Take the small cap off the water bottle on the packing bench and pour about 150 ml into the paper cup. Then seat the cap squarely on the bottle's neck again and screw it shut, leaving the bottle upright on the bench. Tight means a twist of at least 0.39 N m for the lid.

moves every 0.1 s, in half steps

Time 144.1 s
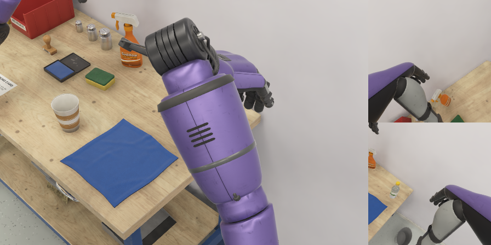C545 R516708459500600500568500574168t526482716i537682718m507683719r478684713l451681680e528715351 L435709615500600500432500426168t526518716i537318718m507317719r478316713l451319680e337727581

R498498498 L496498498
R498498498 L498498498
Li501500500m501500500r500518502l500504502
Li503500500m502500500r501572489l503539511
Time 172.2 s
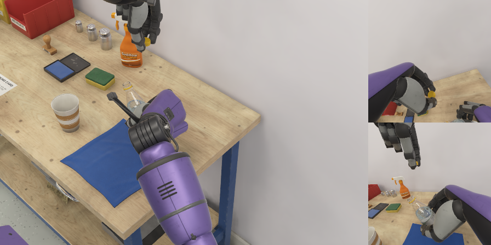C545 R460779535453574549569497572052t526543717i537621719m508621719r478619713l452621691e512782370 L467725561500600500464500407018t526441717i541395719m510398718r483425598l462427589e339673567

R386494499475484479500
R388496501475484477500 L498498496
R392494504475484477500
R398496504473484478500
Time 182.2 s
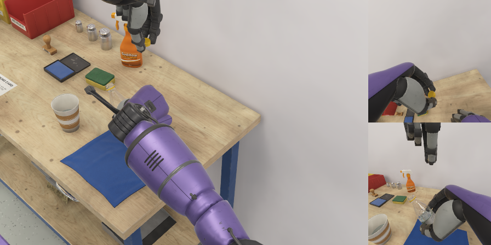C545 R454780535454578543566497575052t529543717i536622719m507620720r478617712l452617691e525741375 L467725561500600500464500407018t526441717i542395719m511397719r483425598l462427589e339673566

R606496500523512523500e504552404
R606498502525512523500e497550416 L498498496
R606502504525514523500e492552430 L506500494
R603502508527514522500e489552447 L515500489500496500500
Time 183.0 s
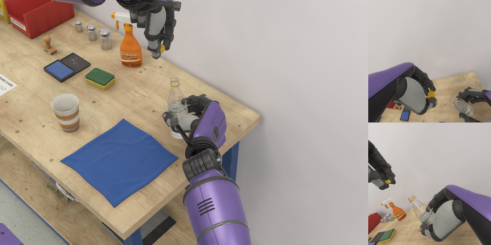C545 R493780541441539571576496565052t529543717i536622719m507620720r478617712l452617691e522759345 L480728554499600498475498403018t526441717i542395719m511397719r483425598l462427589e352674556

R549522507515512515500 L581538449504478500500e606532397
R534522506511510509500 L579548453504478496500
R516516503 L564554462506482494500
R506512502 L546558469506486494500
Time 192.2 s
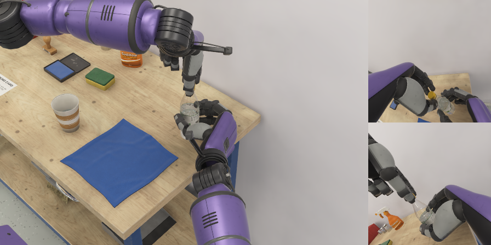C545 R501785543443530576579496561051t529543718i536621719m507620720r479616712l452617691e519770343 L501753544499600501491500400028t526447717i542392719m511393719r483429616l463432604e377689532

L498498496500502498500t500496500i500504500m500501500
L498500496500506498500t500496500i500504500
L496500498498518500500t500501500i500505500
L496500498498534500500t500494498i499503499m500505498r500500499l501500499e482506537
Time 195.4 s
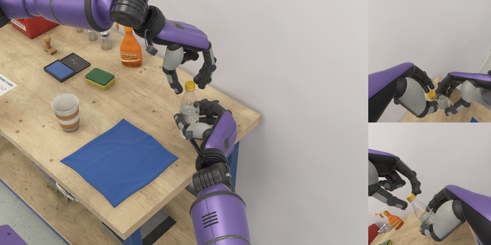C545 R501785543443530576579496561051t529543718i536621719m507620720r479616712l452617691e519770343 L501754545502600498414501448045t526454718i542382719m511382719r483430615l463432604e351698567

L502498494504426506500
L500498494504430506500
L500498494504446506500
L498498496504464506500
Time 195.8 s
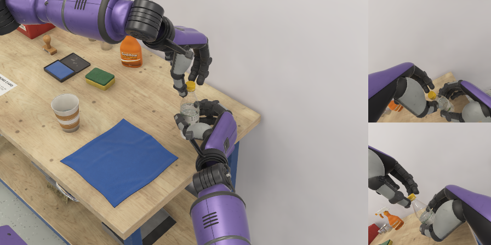C545 R501785543443529576579496561051t529543718i536621719m507620720r479616712l452617691e518770343 L501754544502600498448500414045t526454718i542382719m511382719r482430616l463432604e363693555

L498498498504484506500e539502456
L498500496504496504500
L498498498
hold
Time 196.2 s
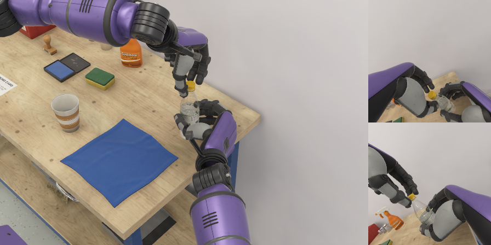C545 R501785543443530576579496561051t529543718i536621719m507620720r479616712l452617691e518770343 L501754544500600500453500412045t526454718i542382719m511382719r482430616l463432604e366691550

hold
hold
hold
hold
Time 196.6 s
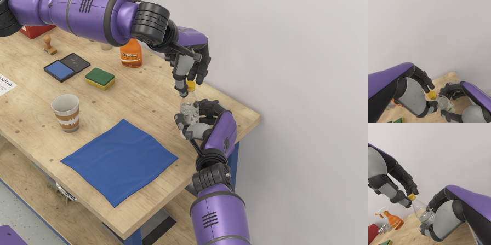C545 R501785543443530576579496561051t529543718i536621719m507620720r479616712l452617691e518770343 L501754544500600500452500412045t526454718i542382719m511382719r482430616l463432604e366691550

hold
hold
Lt500498500m500501501
L500498496500502500500t500494500i500504501m500504501
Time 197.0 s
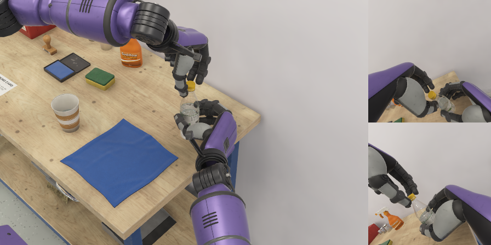C545 R501785543443530576579496561051t529543718i536621719m507620720r479616712l452617691e518770343 L501754544500600500452500412044t527453718i542382719m511383719r482430616l463432604e366691550

L500498496500504500500m500505500
L500498496t500495500i500505500m500506500
L500498496500502500500t500495500i500507500m500506500
Li500507500m500505500
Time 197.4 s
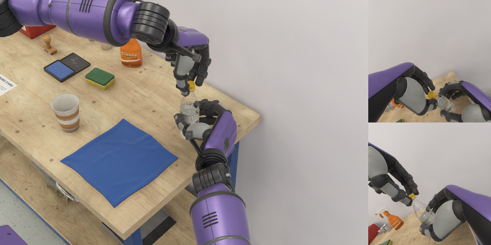C545 R501785543443530576579496561051t529543718i536621719m507620720r479616712l452617691e518770343 L501754544500600501450500413029t527445718i542390720m511390720r482430616l463432604e366691550

Lt500496500i500506500m500506500
Lt499495500i500507500m500501500
L498500498500504498500i500506500
L498500498500510498500t500499499i500502499m500502499
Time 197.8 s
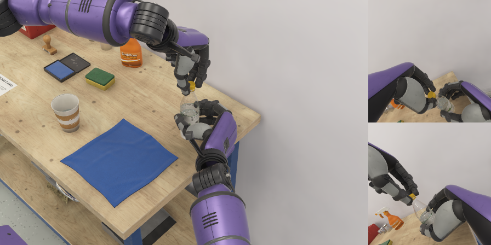C545 R501785543443530576579496561051t529543718i536621719m507620720r479616712l452617691e518770343 L501754544500600501448501415023t526443718i542395721m511392720r482430616l463432604e365691551

L496500498498524500500t502484495i498507497m499511496r500500497l500499498
L496500498498540500500t503469489i497515494m499518493r500500495l501500495
L496498500498558500500t503462485i496519493m499520491r500500495l501499495e463532550
L494498498498572498500t503459484i496520493m499521491r500500495l502499496
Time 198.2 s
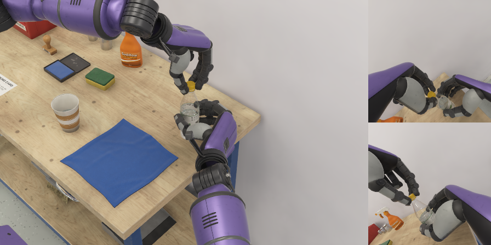C545 R501785543443530577579496561051t529543718i536621719m507620720r479616712l452617691e518771343 L501754544498600502421500438018t528440717i542396719m511394719r482430611l463431600e359693558

L494498498496576498500r500499495l501499496e457546555
L494498500496572496500r500499495l501499496e464520540
L496498500494566496500t502460484r500499495l500499496e474518528
L496496500494560496500t500460484i497521492m499519491r500499495l500499496
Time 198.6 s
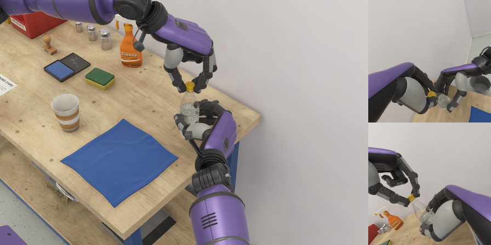C545 R501785542443530577580496560052t529543718i536621719m507620720r479616712l452617691e518771343 L500754544498600502401498489017t533440717i541395720m510396719r483429605l463430595e350695567

L496498502494552494500
L496498500496544496500t495460484m500517492r500499495l500499496
L496498498496534498500t497459484m500518491r499498496
L498498496496526498500t496460484l500499497
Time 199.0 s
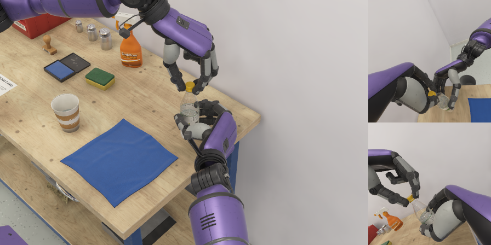C545 R501785543444530577580496560052t529542718i536620719m507619720r479616712l452617691e518772343 L501754544500600500402500520016t537439717i543394720m510398718r483428599l462428590e350703569

L496498496498518498500t495463486i496522493m500517493r499498498l500498498
Rt501546486i499476494m501484495l500499500 L496496498500510500500t494461484i495523492m500517492r500497498
L498496496
Li495524491
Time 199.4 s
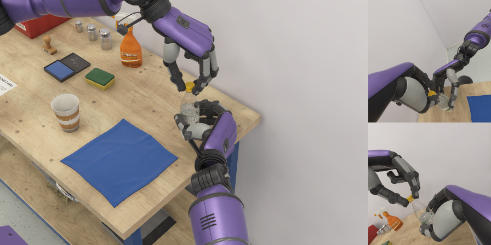C545 R501785543444529577580496560051t529542718i536620719m507619720r479616712l452616691e518772343 L501754544500600500403500525016t538438717i542394720m509398718r483425598l461426589e351706569

L498498496500502500500r499499500
hold
hold
hold
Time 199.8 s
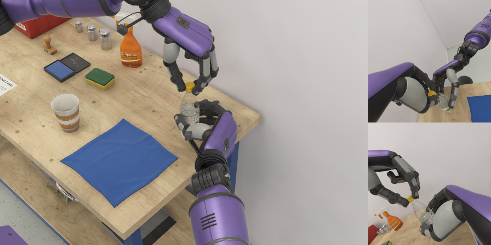C545 R501785543444529577580496560051t529542718i536620719m507619720r479616712l452616691e518772343 L501754544500600500403500525015t538438717i543394720m509399718r482425598l461426589e351706569

L496496496500504500500
L496496498500506500500
L498498498500510500500t492461484
L498496496500514500500t493460484m500518492e531512478
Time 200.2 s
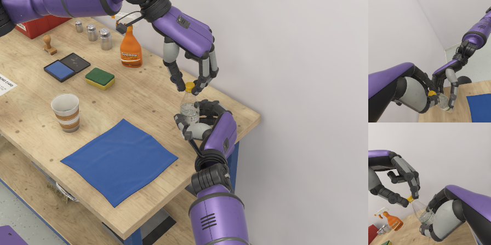C545 R501785543444530577580496560051t529542718i536620719m507619720r479615712l452616691e518772343 L500754544501600499405501530015t539438717i543394720m509399718r482425598l461426589e351706569

L498498496500518500500
L496496498502520500500
L496498498500520500500
L498496498500520500500
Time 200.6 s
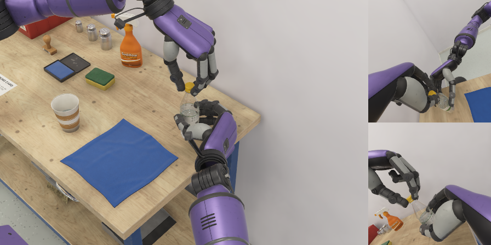C545 R501785543444529577580496560052t529542718i536620719m507619720r479616712l452616691e518772343 L500754544501600499410501543014t541437717i542394720m509401718r482425598l461426589e353708567

L496496498500518502500
L496496496500516502500
L496496496502514500500
L498496498502510500500
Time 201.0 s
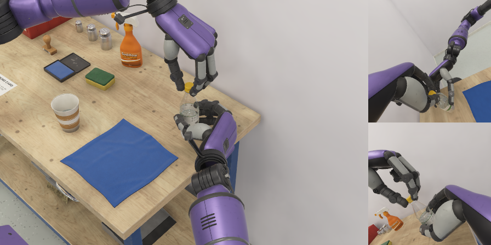C545 R501785543444529577580496560052t529541718i536619719m507619720r479616712l452616691e518772343 L500754545501600500415501553013t543437716i542394720m509402718r482425598l461426589e356709565

L496496498500506502500t488461485m501514493
L496496498500504502500
hold
Lt486461484
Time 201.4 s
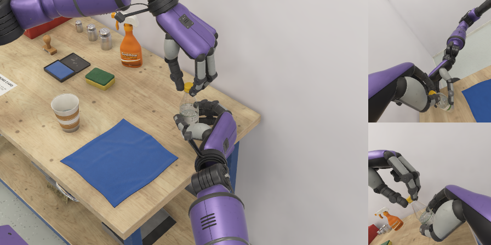C545 R501785543444530577580495560052t528541718i536619719m507619720r479615712l452616691e518772343 L500754545500600499416501554013t544437717i542394720m510402718r482425598l461426589e358709564

L498496496
hold
hold
L496496498502504500500
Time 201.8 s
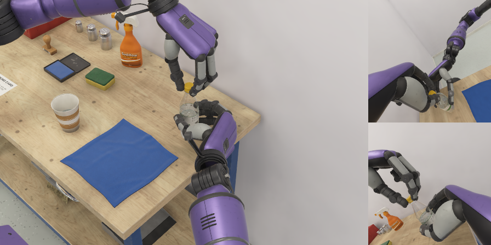C545 R501785543444530577580495560052t528541718i536619719m507619720r479615712l452616691e518772343 L500754544500600500416500554013t544437717i542394720m510402718r482425598l461426589e358709564

L496496498500506500500
L496496498500510500500t485461484m500513493
L496496498500514500500
L496496496502516502500t488460484i495526491m500515492e545494453
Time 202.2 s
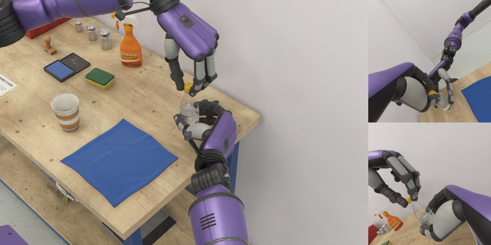C545 R501785543444530577580496560052t528541718i536619719m507618720r479615712l452616691e517772343 L500754545501600499420501560012t544436717i542393720m510402717r482425598l461426589e359710562

Re513476523 L496496496502518502500e549484447
L496496496502520502500
Re512474525 L494496498502520500500e552486439
L494496498502520500500
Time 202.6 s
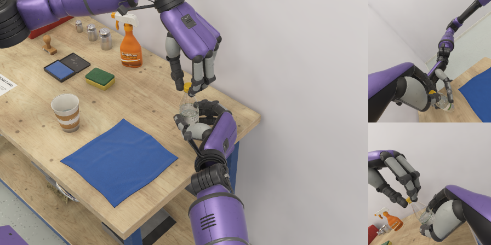C545 R501784543444530577580495560052t528541718i536619719m507618720r479615712l452616691e518772343 L500754545500600499430501571010t548435716i542393720m510405716r482425598l461426589e364707557

L494496498502518502500
Rt503548485m500484495l500499500 L492498496502514502500e560484428
L492496494502512502500e548482431
hold
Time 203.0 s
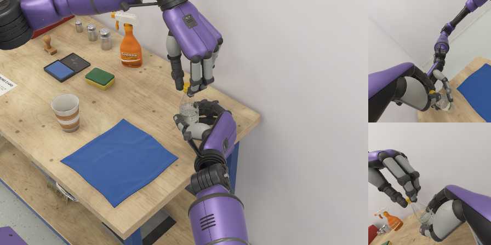C545 R501784543444530577580495560052t528541718i536619719m507618720r479615712l452615691e518773343 L501754544500600498436501577008t549434716i542393720m510407715r482425598l461426589e368704552

hold
L490498497504504502500
hold
L492496496502502500500
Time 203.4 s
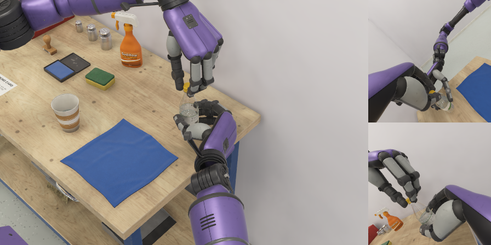C545 R501784543444530577580495560052t528541718i536618719m507618720r479615712l452615691e518773343 L501754544500600499437501578008t550434716i542393720m510407715r482425598l461426589e369703551

hold
hold
hold
hold
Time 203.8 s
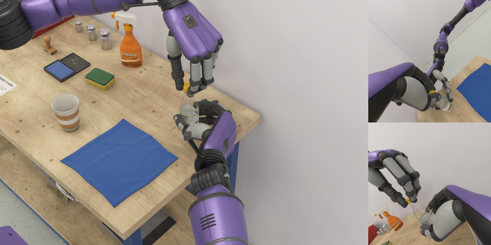C545 R501784543444530577580495560052t528541718i536619719m507618720r479615712l452615691e518773343 L501755544500600499437501578008t550434716i542393720m510407715r482425598l461426589e368703551

hold
hold
hold
hold
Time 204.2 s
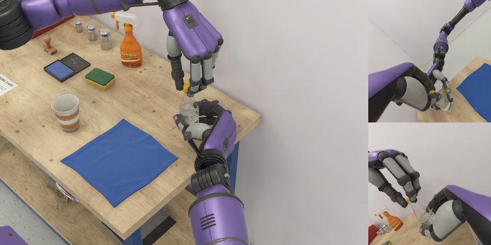C545 R501784543444530577580495560052t528541718i536619719m507618720r479615712l452615691e518773343 L501754544500600499437501578008t550434716i542393720m510407715r482425598l461426589e368703551

hold
hold
hold
hold
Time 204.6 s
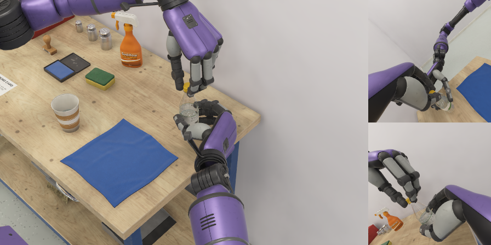C545 R501784543444530577580495560052t528541718i536619719m507618720r479615712l452615691e518773343 L501754544500600499437501578008t550434716i542393720m510407715r482425598l461426589e368703551

hold
hold
L492496496502498500500t488466487i496525492m500509496r500500501l501501501
L492496498502496500500t486486495i498512496m501496500r500500505l501501502
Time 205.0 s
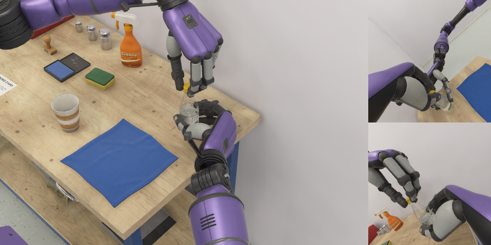C545 R501784543444530577580495560052t528541718i536619719m507618720r479615712l452615691e518773343 L501754544500600499436501576008t550434716i542392721m510407716r482425598l461427589e368704552

L492494498502492500500t483512501i499495499m501481503r501506509l501502508
L494496498502488500500t482523502i500487499m501482502r500504515l501503509
L496494498502488500500t483525502i500487499m501477503
L496496498500488500500t486516501m501484502r500500507e509498487
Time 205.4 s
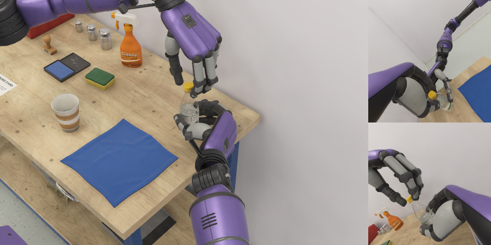C545 R501785543443529577580496561051t528541718i536619719m507618720r479615712l452615691e518772343 L500754544499600500429500570049t532457718i542380719m511384719r483429613l462430599e364703556

Lt492504500i500498500m500492501r500500503l500500503
L496496500500494498500t496498500i500501500
L496496498500486498500m500502500l501500503
L498498498500476498500l501500502
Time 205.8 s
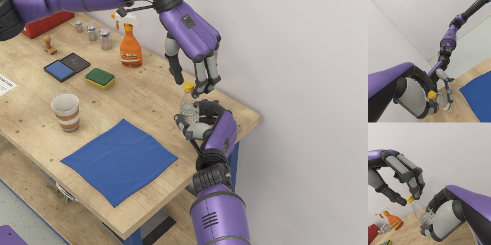C545 R501784543443529577579496561051t528541718i536619719m507618720r479615712l452615691e518771343 L500754545499600500423499563051t526457718i542380719m511379719r483430616l462430602e361701559

R494502498498500500500 L496496496500460498500t501499500l501501502
L496496494500446498500
L496494492500442496500l501501502e462474526
L496494492500446496500e475464512
